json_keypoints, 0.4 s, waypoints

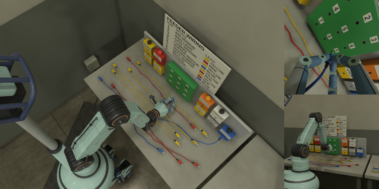R 551 -157 117, 92 -7 -38, 12 -88 46, 5, tips 0 -14 145, 4 2 141, -9 10 145. Base. Camera 96 -373 1343, 28 28 -92, 63 -78 -5
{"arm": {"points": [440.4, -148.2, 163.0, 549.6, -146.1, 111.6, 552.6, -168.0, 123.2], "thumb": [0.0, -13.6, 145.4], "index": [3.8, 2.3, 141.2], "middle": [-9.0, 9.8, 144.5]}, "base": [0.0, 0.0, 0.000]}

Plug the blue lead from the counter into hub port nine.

{"arm": {"points": [477.3, -162.2, 116.7, 586.6, -175.2, 67.8, 586.8, -192.9, 77.1], "thumb": [0.0, 3.1, 136.4], "index": [-7.8, -4.5, 132.5], "middle": [7.7, -5.3, 131.6]}}
